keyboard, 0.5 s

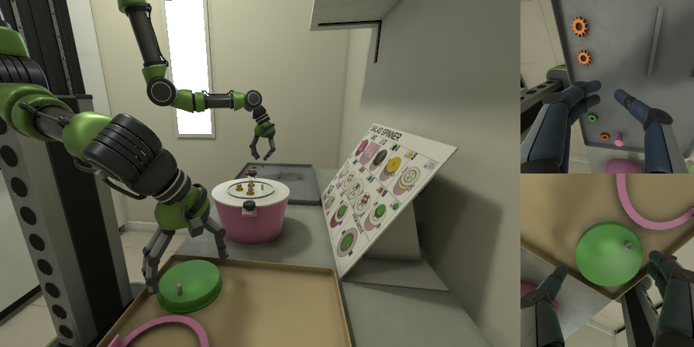R -130 286 365, 0 100 0, -81 0 -59, 116, tips 0 -67 145, 12 66 147, -12 66 147. L 3 232 1017, -14 99 3, 95 14 -28, 18, tips 0 18 145, 12 -17 146, -12 -17 147. Base. Camera 336, 0 29 96, 100 1 0

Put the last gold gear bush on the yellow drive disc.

R> x1 L> d7 f26 w117 q15
